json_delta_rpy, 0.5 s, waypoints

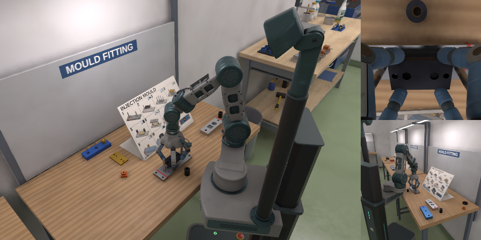R 322 -129 911, 1 1 -100, 98 20 1, 69, tips 0 -44 156, 44 0 156, 0 44 157, -44 0 157. Base. Camera 154 794 1819, 11 -80 -59, -99 -14 -1

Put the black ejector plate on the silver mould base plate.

{"arm": {"position": {"x": -0.5, "y": 0.5, "z": -11.9}, "grip": 0.33, "thumb": {"thumb_x": 0.0, "thumb_y": 20.9, "thumb_z": -6.9}, "index": {"index_x": -33.9, "index_y": 1.0, "index_z": -13.0}, "middle": {"middle_x": -3.0, "middle_y": -35.0, "middle_z": -14.0}, "ring": {"ring_x": 35.0, "ring_y": 1.0, "ring_z": -14.0}}, "base": {"forward": 0.1, "left": 0.0, "turn_left": 0.0}}
